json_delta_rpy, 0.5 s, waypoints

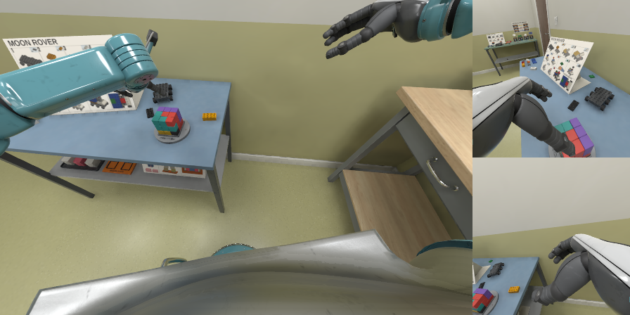R 498 -276 379, 31 73 -60, 92 -39 0, 68, tips 15 5 125, 21 88 126, 4 88 126. L 631 208 222, 54 -14 -83, -24 -97 0, 96, tips 15 9 124, 21 -102 125, 4 -102 126. Base. Camera 139 -11 528, 55 -8 -83, -15 -99 0

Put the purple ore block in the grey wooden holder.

{"right": {"position": {"x": 0.0, "y": -0.1, "z": 0.2}, "thumb": {"thumb_x": 0.0, "thumb_y": 0.3, "thumb_z": 0.0}, "index": {"index_x": 0.0, "index_y": 0.2, "index_z": 0.0}, "middle": {"middle_x": 0.0, "middle_y": 0.2, "middle_z": 0.0}}, "left": {"position": {"x": -0.8, "y": -0.3, "z": 1.8}, "rotation": {"roll": 0.0, "pitch": 0.1, "yaw": 0.0}, "index": {"index_x": -0.1, "index_y": -0.2, "index_z": 0.1}, "middle": {"middle_x": 0.0, "middle_y": -0.2, "middle_z": 0.0}}, "base": {"forward": 0.0, "left": 0.1, "turn_left": 0.0}}
